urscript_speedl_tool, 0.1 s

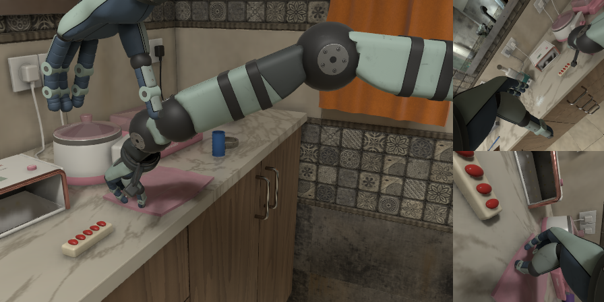R -179 357 730, 16 93 34, -89 -1 46, 16, tips 12 20 104, 13 59 105, 5 36 62, -8 34 56. L -110 92 400, 0 100 0, 90 0 -43, 81, tips 13 10 103, 18 -89 104, 3 -89 105, -11 -90 102. Camera 370, 0 33 94, 100 0 0

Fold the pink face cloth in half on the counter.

speedl(in_tool([0.000, 0.000, 0.000, 0.00, 0.00, 0.00]), a=5) # right
rq_move(206) # right
set_thumb([0.000, 0.000, 0.000]) # right
set_index([0.000, 0.000, 0.000]) # right
set_middle([0.000, 0.000, 0.000]) # right
set_ring([0.000, 0.000, 0.000]) # right
speedl(in_tool([0.000, 0.000, 0.000, 0.00, 0.00, 0.00]), a=5) # left
rq_move(0) # left
set_thumb([0.000, 0.000, 0.000]) # left
set_index([0.000, 0.000, 0.000]) # left
set_middle([0.000, 0.000, 0.000]) # left
set_ring([0.000, 0.000, 0.000]) # left
